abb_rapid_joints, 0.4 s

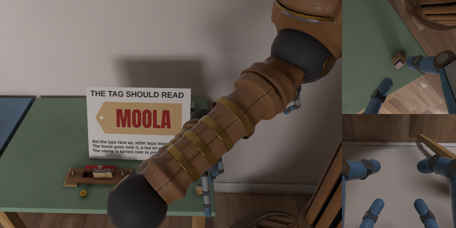R joints 86 54 -134 142 28 -92 59, 366 -209 99, 16 2 -99, 98 13 16, 90, tips 0 -55 179, 54 0 179, 0 55 179, -54 0 179. L joints 93 74 -142 142 37 -76 122, 280 321 76, 0 0 -100, -53 -85 0, 40, tips 0 30 178, 146 0 157, 0 -30 179, -143 0 160. Torso joints 521. Base. Camera -194 789 973, 61 -45 -66, -61 -79 -3
T_ROB_R: MoveAbsJ [86.4,54.4,-133.5,141.8,28.2,-91.6,58.7], vmax, fine, tool0;
T_ROB_R: g_MoveTo 90.3;
T_ROB_R: Set_thumb [0.0,-55.2,179.2];
T_ROB_R: Set_index [54.4,-0.1,178.8];
T_ROB_R: Set_middle [0.0,54.7,178.7];
T_ROB_R: Set_ring [-54.2,-0.1,178.8];
T_ROB_L: MoveAbsJ [92.5,73.9,-142.1,142.0,37.5,-75.7,122.5], vmax, fine, tool0;
T_ROB_L: g_MoveTo 40.5;
T_ROB_L: Set_thumb [0.0,30.0,178.4];
T_ROB_L: Set_index [146.2,0.0,157.1];
T_ROB_L: Set_middle [-0.3,-30.0,178.5];
T_ROB_L: Set_ring [-143.4,0.1,159.9];
Set_torso [521.2];
Set_base [0.0,0.0,0.0];

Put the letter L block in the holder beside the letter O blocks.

T_ROB_R: g_MoveTo 90.4;
T_ROB_R: Set_index [54.8,-0.1,178.8];
T_ROB_R: Set_middle [0.0,55.1,178.8];
T_ROB_R: Set_ring [-54.6,-0.1,178.8];
T_ROB_L: MoveAbsJ [92.6,71.5,-144.7,137.7,34.9,-73.6,121.4], vmax, fine, tool0;
T_ROB_L: g_MoveTo 40.6;
T_ROB_L: Set_thumb [0.0,30.1,178.4];
T_ROB_L: Set_index [146.1,0.0,157.1];
T_ROB_L: Set_middle [-0.3,-30.5,178.6];
T_ROB_L: Set_ring [-147.3,0.1,156.0];
Set_base [-0.1,0.0,0.0];
